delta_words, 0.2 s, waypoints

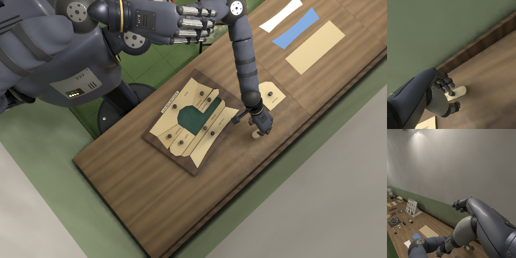R -6 482 343, 55 64 53, 82 -30 -48, 96, tips 15 -12 123, 21 106 124, 4 106 125, -13 107 122, -28 104 102. L 288 1096 197, -1 100 0, -72 0 69, 35, tips 15 -22 125, 21 -72 125, 4 -72 125, -13 -72 122, -28 -74 109. Camera 1181, 1 99 17, 100 -1 0

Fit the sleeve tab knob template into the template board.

R right 0t500500500 L right 13 near 2 ccw 10 open 1t500501500i500500500m500499500r500499500l500501500
